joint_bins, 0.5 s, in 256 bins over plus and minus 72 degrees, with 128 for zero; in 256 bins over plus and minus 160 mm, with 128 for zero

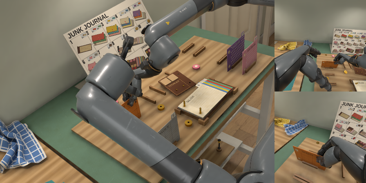R joints 99 18 -86 67 -112 53 -78, 599 223 903, 3 47 -88, 98 -18 -6, 0, tips 17 39 123, 24 51 124, 6 52 124, -13 51 121. L joints 11 74 25 90 -82 87 -154, 503 377 1087, -2 -61 -79, -98 -12 12, 96, tips 17 13 122, 29 -106 123, 6 -107 125, -18 -107 121. Torso joints 552. Base. Camera 58 865 1581, 49 -63 -61, -84 -52 -14

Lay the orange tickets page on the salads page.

130 130 130 129 130 130 126 0 128 128 128 128 128 128 128 128 128 128 128 128 128 128 128 128 128 128 128 255 128 128 128 128 128 128 128 128 128 128 128 128 128 128 128 128
